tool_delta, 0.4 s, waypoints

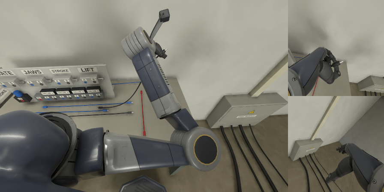R 633 289 152, 30 94 17, 81 -34 47, 96, tips 15 -12 123, 21 106 124, 4 106 125, -13 107 122, -28 104 102. L 86 257 486, 69 65 32, 41 2 -91, 1, tips 18 -35 105, 19 -57 107, 6 -45 63, -10 -43 56, -22 -42 51. Base. Head 25 48. Camera 1514, 0 74 67, 100 0 0

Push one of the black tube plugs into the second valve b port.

R500500500t500500500i500500500m500500500r500500500 L540500410513514490499t502481489i504519487m500500501r500500500l501500500 B500500500
